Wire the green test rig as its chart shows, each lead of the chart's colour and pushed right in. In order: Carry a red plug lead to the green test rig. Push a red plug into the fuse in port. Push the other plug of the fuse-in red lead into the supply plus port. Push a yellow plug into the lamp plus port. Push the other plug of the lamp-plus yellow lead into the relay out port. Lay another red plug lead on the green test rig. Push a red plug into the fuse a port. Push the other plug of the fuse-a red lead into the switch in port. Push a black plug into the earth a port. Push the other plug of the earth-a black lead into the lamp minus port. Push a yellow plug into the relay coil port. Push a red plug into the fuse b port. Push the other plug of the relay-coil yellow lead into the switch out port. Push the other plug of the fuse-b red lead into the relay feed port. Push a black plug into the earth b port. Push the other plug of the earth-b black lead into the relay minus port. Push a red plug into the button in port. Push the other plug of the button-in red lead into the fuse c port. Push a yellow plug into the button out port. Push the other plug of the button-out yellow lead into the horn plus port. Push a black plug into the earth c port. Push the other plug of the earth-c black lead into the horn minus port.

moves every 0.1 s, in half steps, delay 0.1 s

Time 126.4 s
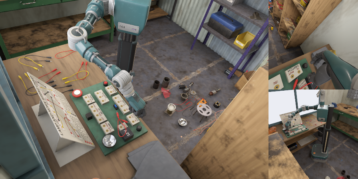C548 R531715407496600492591500458031t515525624i524570625m506571625r490540565l479539559e448653471

Rt500499500i500499500m500499500r500500501l500500501
Rt500506499i499497499m500497499r500500499l500500499
Rt500499500i500499500m500499500r500499500l500499500
Rt500503500i500497500m500498500r500500499l500500499
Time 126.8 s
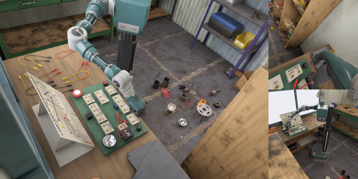C548 R531715407496600492591500458023t515527624i523566625m506566625r490540566l479539559e448653471

Rt500499501i500501501m500501501r500500501l500500501
Ri500501500m500501500
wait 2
R492500509500496500500t500502500i500499500m500499500
R480502515500492500500t500507498i500497499m500497499r500500498l500500499
R460502524502486499500t500502500i500499500m500499500r500500499
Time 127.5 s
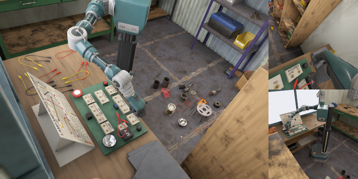C548 R530715407497600492591500459024t515528625i524566625m506567625r490540567l479539560e447653471

R450504532504480499500t500499500m500499500
R444508534504476499500r500500501
R448514534504474501500e462516519
R453518531504474501500
